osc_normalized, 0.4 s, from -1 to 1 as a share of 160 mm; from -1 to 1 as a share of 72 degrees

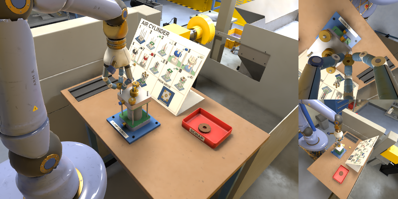R 399 100 187, 0 0 -100, -15 99 0, 20, tips 0 -18 145, 16 9 145, -15 9 145. Base. Camera 1 -407 646, 57 52 -64, 69 -72 3

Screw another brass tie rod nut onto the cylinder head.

[0.023, -0.007, -0.008, 0.000, 0.000, 0.000, 0.93, 0.000, 0.000, 0.000, 0.006, -0.005, 0.006, 0.001, 0.006, 0.006, 0.000, 0.000, 0.000]
